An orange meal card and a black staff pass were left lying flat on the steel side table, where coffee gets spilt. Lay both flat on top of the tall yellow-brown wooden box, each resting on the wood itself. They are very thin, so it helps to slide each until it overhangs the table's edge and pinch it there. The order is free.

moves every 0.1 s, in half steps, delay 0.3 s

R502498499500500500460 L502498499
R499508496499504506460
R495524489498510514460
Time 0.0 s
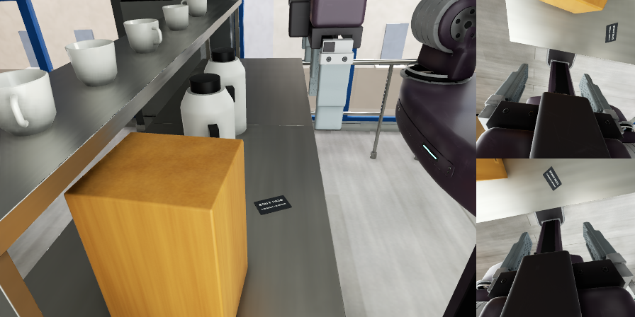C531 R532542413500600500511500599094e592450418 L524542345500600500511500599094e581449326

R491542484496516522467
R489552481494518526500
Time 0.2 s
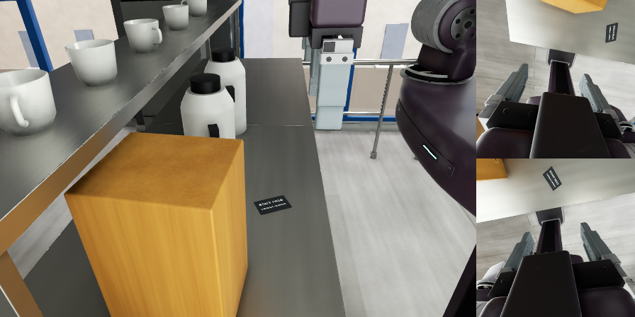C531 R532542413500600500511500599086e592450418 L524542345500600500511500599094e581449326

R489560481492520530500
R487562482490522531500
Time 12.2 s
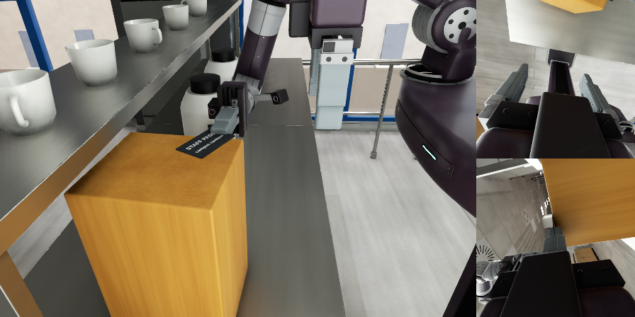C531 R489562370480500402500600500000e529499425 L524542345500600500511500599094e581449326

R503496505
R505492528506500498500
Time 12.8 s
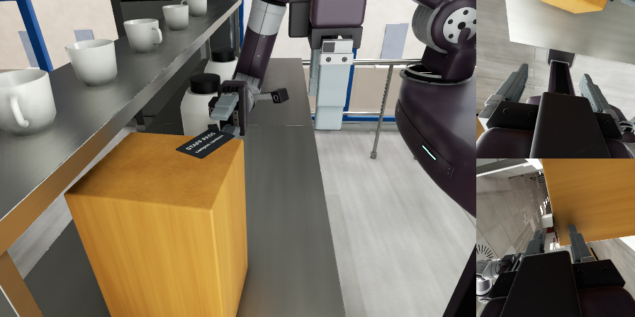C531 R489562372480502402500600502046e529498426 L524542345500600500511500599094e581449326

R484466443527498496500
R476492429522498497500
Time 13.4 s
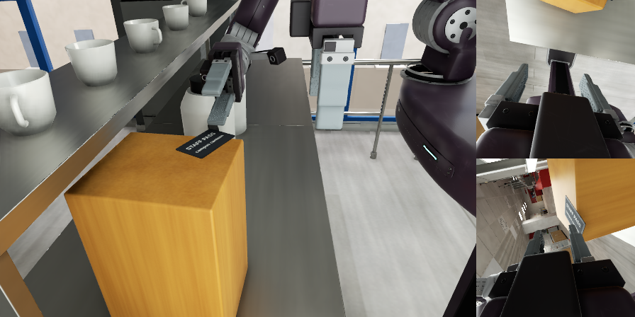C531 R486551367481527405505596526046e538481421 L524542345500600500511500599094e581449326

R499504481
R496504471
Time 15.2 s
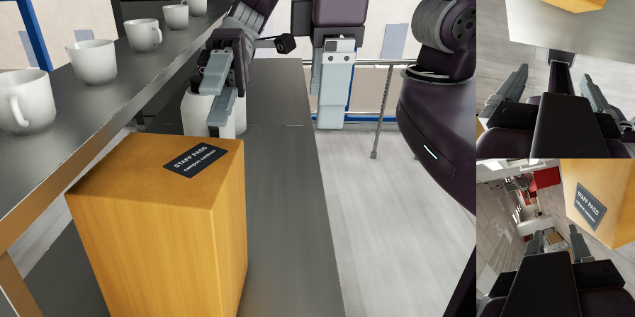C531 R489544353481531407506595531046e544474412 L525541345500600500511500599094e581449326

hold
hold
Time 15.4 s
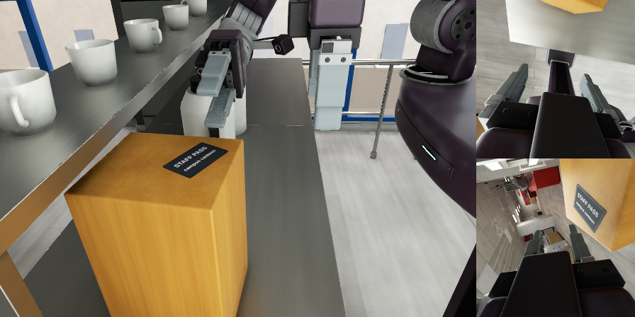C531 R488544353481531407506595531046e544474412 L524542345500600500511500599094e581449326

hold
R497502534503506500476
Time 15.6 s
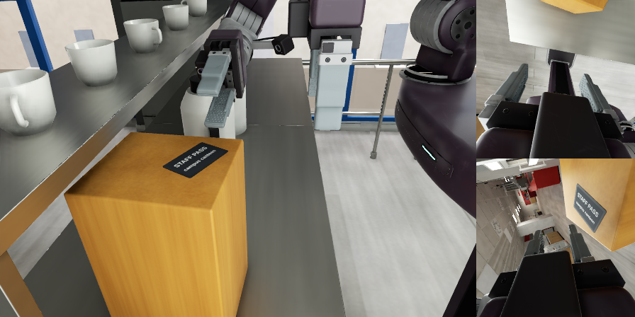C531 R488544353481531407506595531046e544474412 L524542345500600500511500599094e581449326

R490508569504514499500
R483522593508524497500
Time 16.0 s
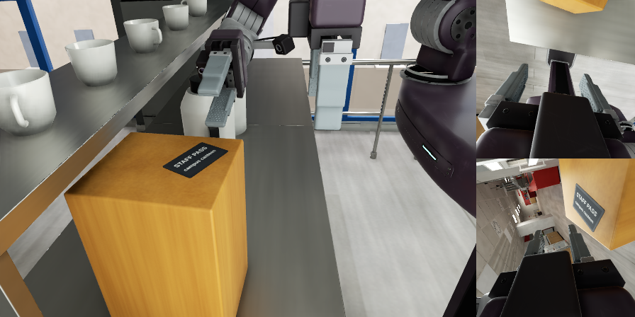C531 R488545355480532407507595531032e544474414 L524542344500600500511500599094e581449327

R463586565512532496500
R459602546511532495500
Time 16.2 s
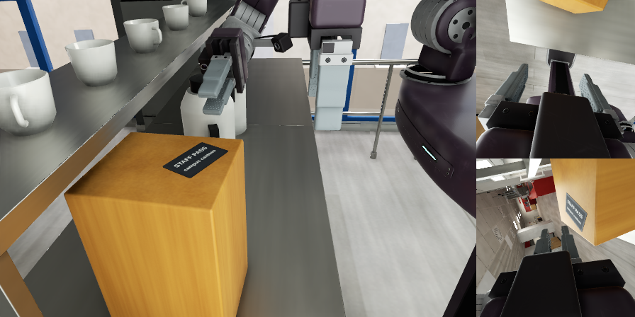C531 R486547365473534410510594533022e545473418 L524542344500600500511500599094e581449326

R457608533511530495500
R461612525511528495500
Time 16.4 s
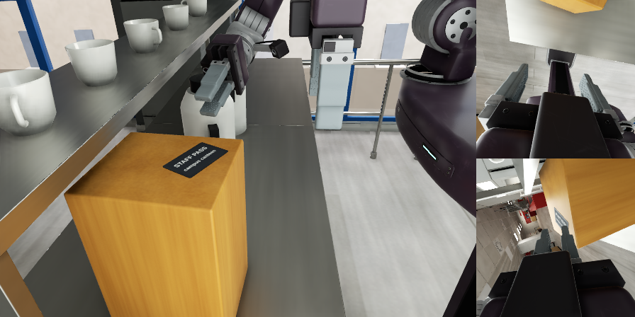C531 R483553374464538415515593535022e544475421 L524541345500600500511500599094e581449326

R466614524509528496500
R467612523507526495500
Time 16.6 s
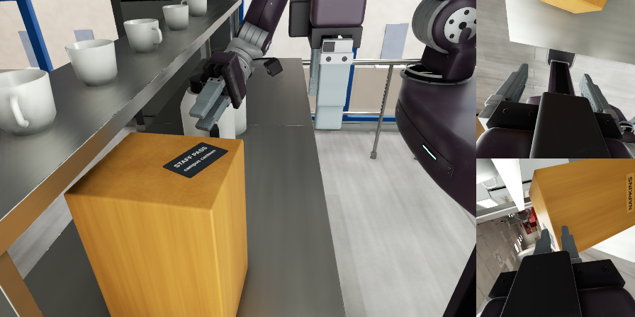C531 R478563379456541421520591536022e540480423 L524542345500600500511500599094e581449326

R467610523507526495500
R468608520507526495500
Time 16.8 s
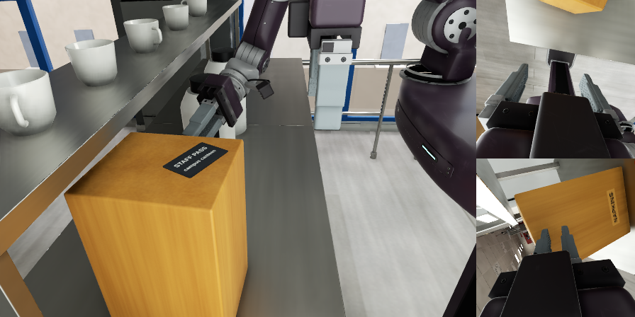C531 R474575382449545426526589537022e535487423 L524542345500600500511500599094e581449326

R471608521507524495500
R470608524507524495500
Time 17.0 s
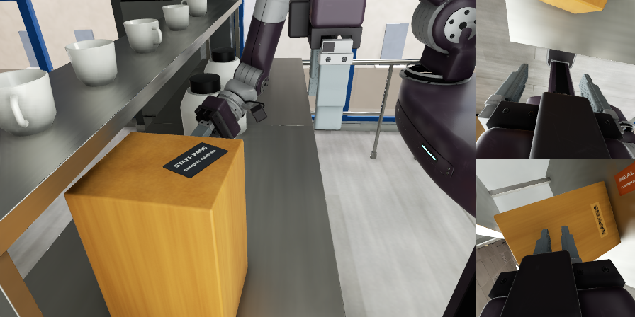C531 R470586384444547432531588536022e531496422 L524542345500600500511500599094e581449326

R472606530505524497500
R476592529505522497500
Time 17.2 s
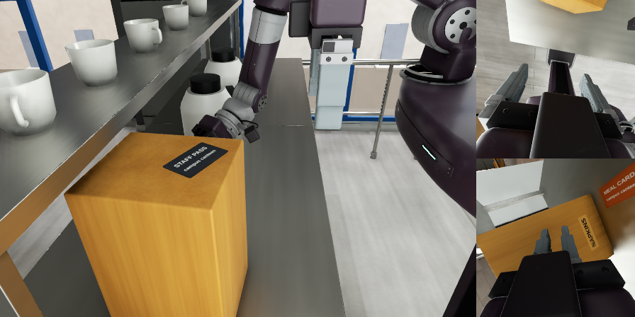C531 R467598386439550438535587535022e527505421 L524542345500600500511500599094e581449326

R483572524503518498500
R490540514
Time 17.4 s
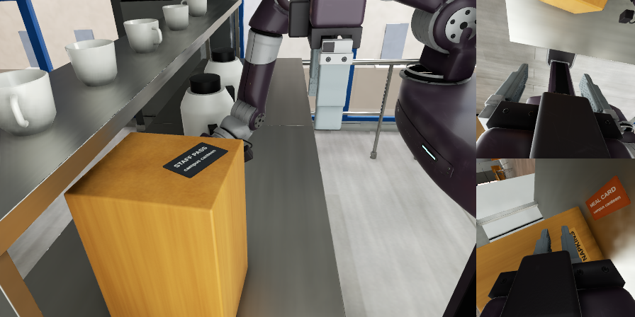C531 R463609389436552444539585534022e525514421 L524542345500600500511500599094e581449326

hold
R501498502503502500500
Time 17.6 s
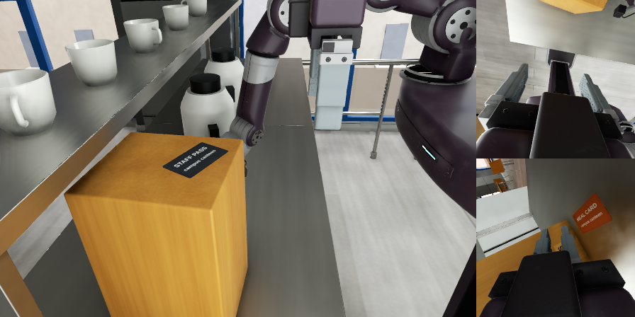C531 R460619392433554449543584532022e523523421 L524542345500600500511500599094e581449326

hold
hold
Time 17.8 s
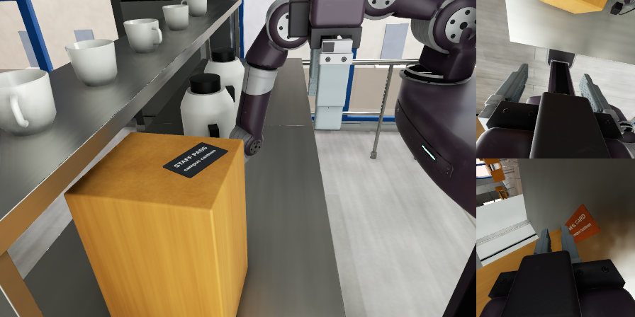C531 R459624393431554452545584531022e523528421 L524542345500600500511500599094e581449326

hold
hold
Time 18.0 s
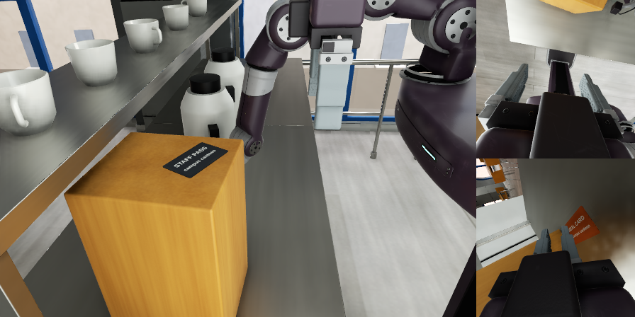C531 R459624393431554452545584530022e523528420 L524542345500600500511500599094e581449326

R500498500
R500498500
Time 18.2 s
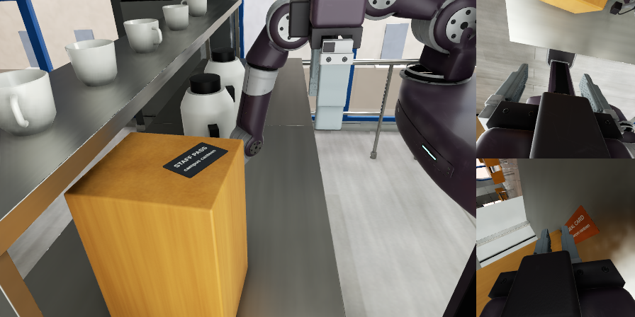C531 R459624393431555453545584531022e523528420 L524542345500600500511500599094e581449326

hold
hold
R487522489
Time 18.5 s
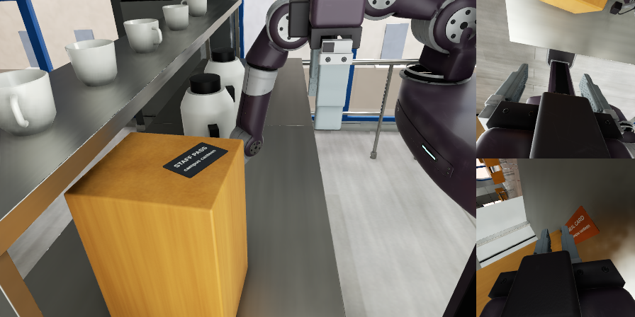C531 R459624393431555453545584531022e523528420 L524542345500600500511500599094e581449326

R475542478
R482544481
R495528493
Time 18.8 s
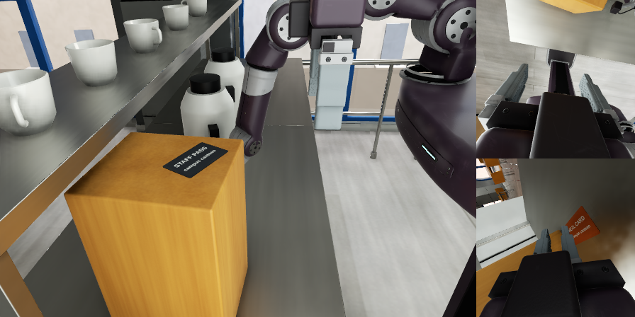C531 R459624393431555453545584531022e523528420 L524542345500600500511500599094e581449326

R511512502
R526502506
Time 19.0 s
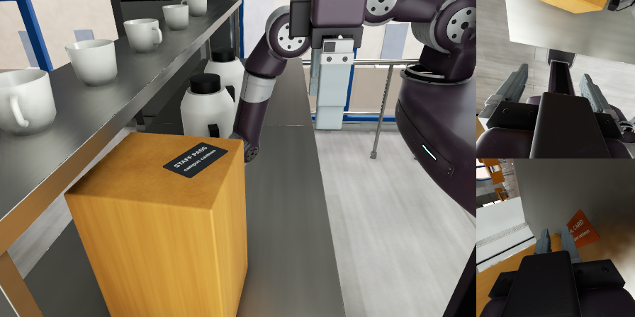C531 R456629391431555453545584531022e522533419 L524542345500600500511500599094e581449326

R542504512
R554504514
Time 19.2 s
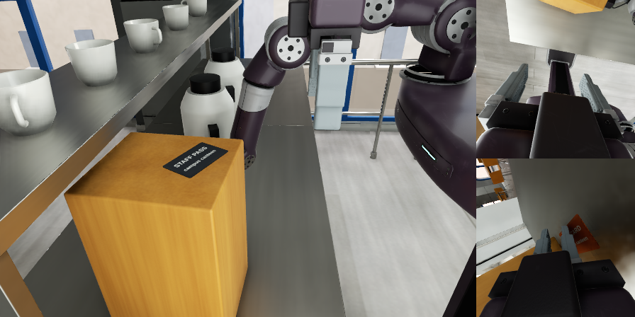C531 R455632390431555453545584531022e522537418 L524542345500600500511500599094e581449326

R556504514
R559506514499500498500
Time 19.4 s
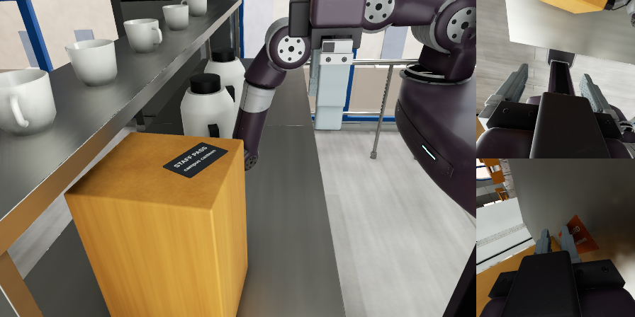C531 R457632391430554453545584531022e523537418 L524542345500600500511500599094e581449326

R559506514
R561506513
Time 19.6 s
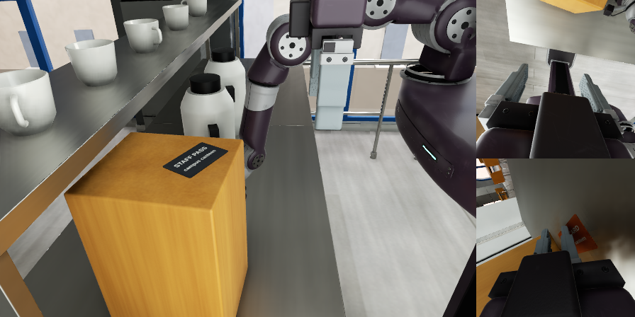C531 R462632392430554453545584531022e523535419 L524542345500600500511500599094e581449326

R561504513
R562504515
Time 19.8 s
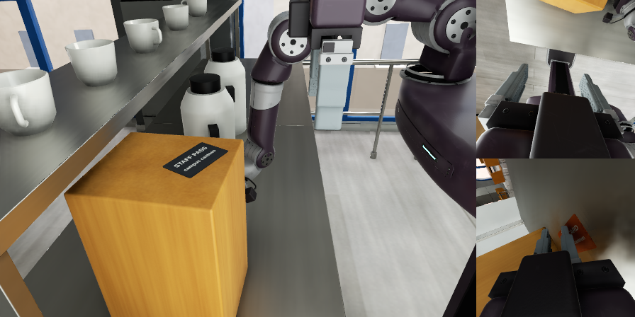C531 R467632394430554453544584530021e524534421 L524542345500600500511500599094e581449326

R561504513
R561504513
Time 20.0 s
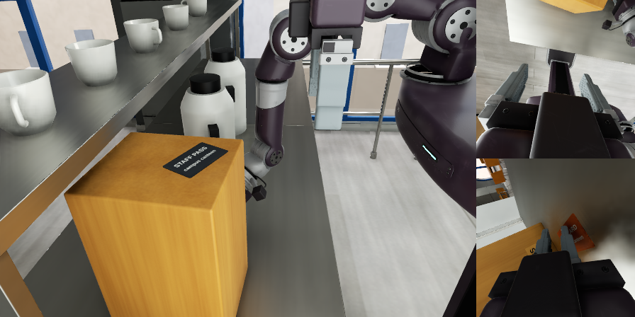C531 R473632395430554453544584530021e525533422 L524542345500600500511500599094e581449326

R560504512
R558504513
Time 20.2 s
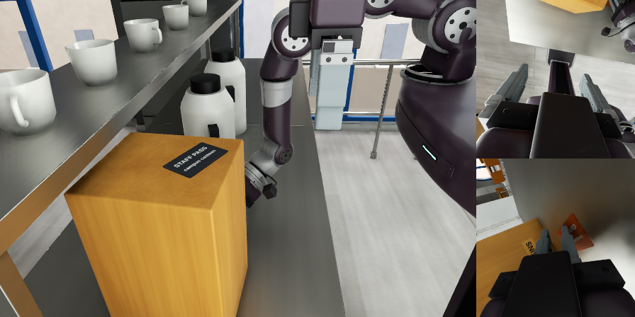C531 R478632396430554453545584530022e526533424 L524542345500600500511500599094e581449326

R558504513
R561502513
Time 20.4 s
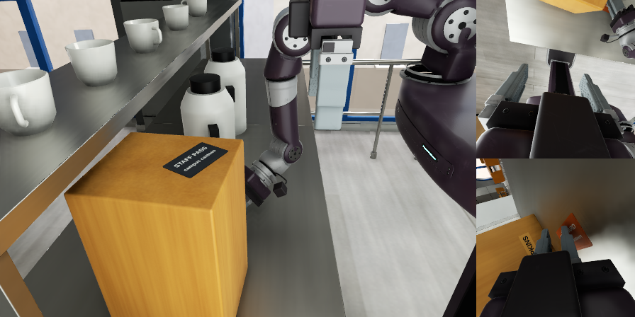C531 R484632398430554453544584530022e527532425 L524542345500600500511500599094e581449326

R561504513
R561504513
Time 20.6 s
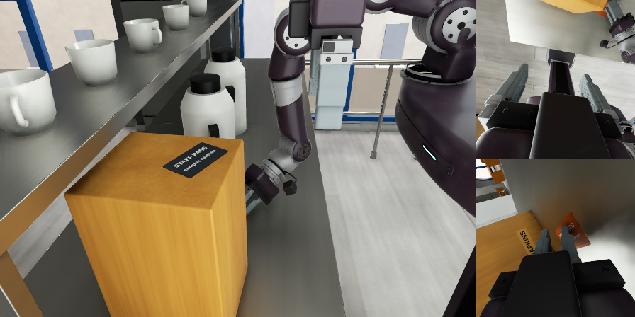C531 R490632399430554453544584530021e528533427 L524542345500600500511500599094e581449326

R560504512
R561504511
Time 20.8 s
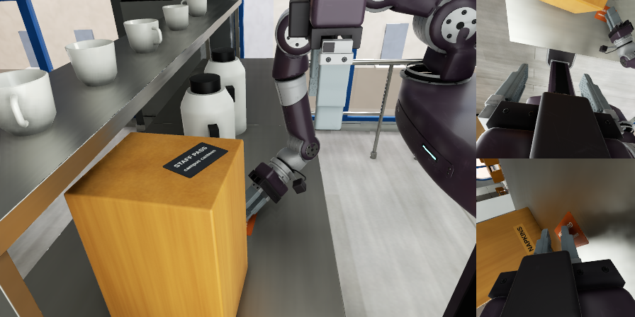C531 R495632401430554453545584530022e529533429 L524542345500600500511500599094e581449326

R560504512
R562504512
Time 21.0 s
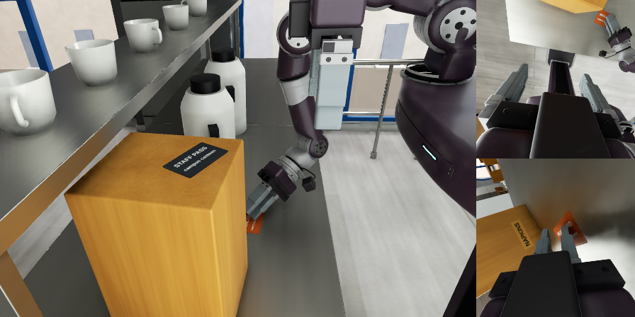C531 R501632402430554453545584530021e530533432 L524542345500600500511500599094e581449326

R561504513
R562504512
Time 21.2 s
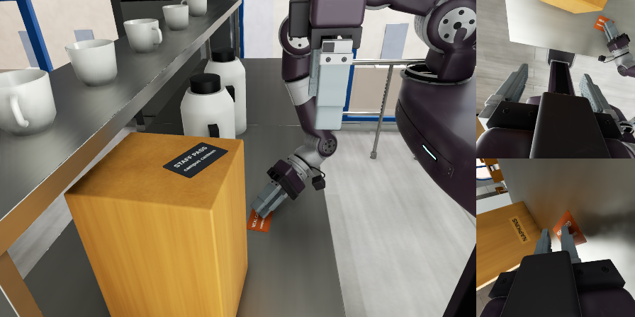C531 R506632403430554453544584530022e532535435 L524542345500600500511500599094e581449327

R562506512
R562506512
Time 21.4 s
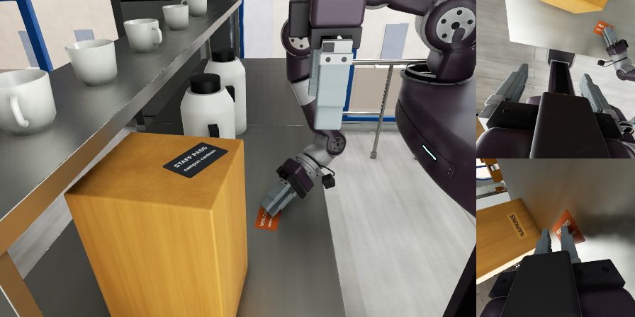C531 R512632405430554453544584530021e534536438 L524542345500600500511500599094e581449326

R560506512
R560504512
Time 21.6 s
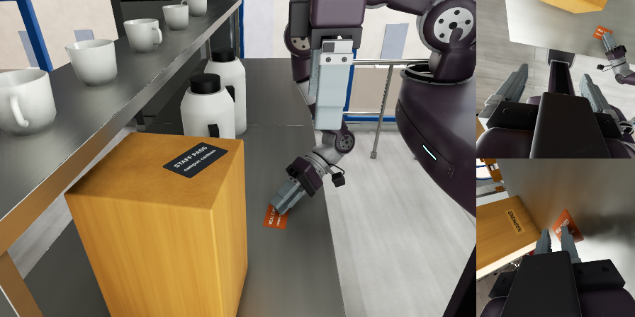C531 R518632406430554453544584530021e536537443 L524542345500600500511500599094e581449326

R560504512
R560504512
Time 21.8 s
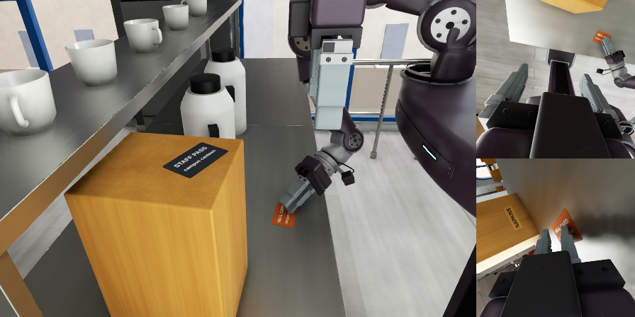C531 R524632407430553453544585530020e540539448 L524542345500600500511500599094e581449326

R559504514
R556504514
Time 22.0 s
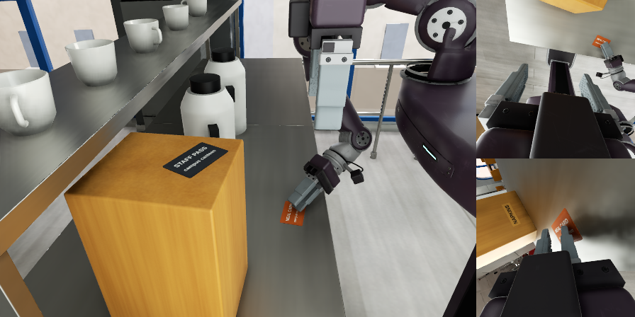C531 R528632408430553453544585530021e544541454 L524542345500600500511500599094e581449327

R547504511
R536504506
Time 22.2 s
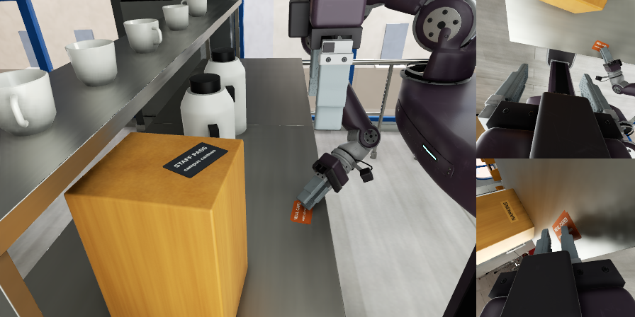C531 R534632410430553453544585530021e551542461 L524542345500600500511500599094e581449326

R521504502
hold
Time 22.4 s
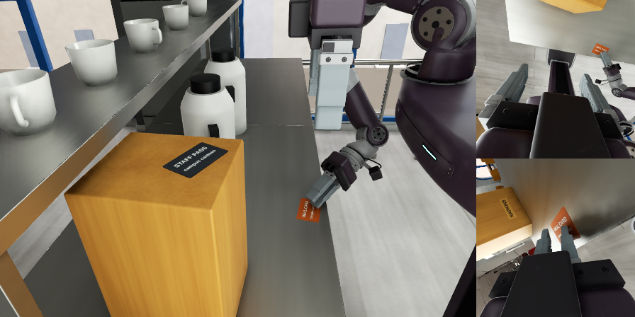C531 R541632412430553453544585530021e560544468 L524542345500600500511500599094e581449326

hold
hold
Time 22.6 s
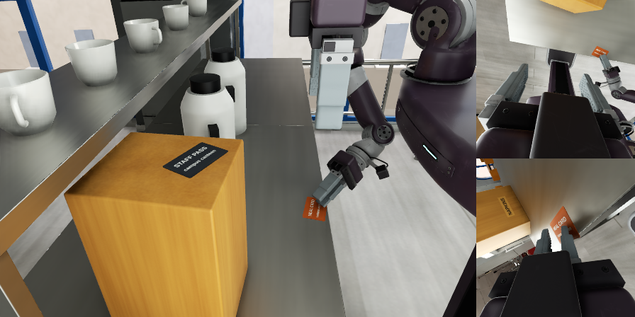C531 R544632412430553453544585530021e567544473 L524542345500600500511500599094e581449326

R474492491
R452486485
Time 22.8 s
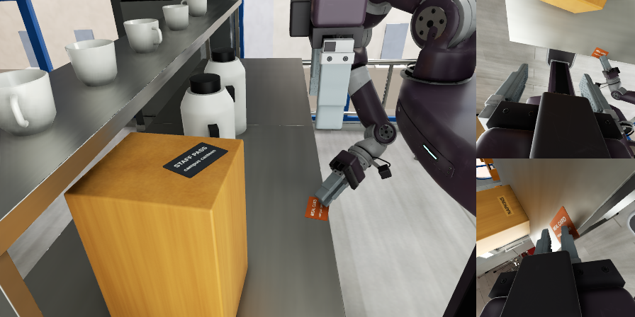C531 R545632413430554453544584530021e568544473 L524542345500600500511500599094e581449326

R458496483
R483512490
